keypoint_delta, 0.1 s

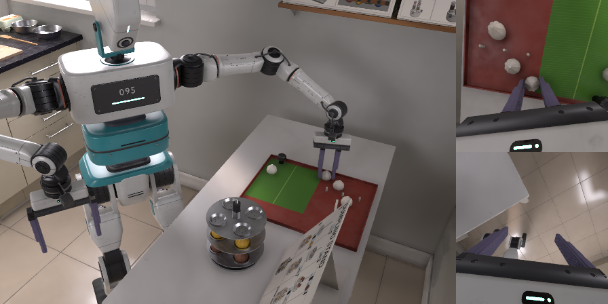R -403 819 787, 0 100 0, -89 0 -45, 128. L 391 953 1260, -2 99 -14, -99 0 15, 39. Base. Camera 1758, 1 56 83, 100 -2 0

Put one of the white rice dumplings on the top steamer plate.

L500491500504500499496500501 B500500500
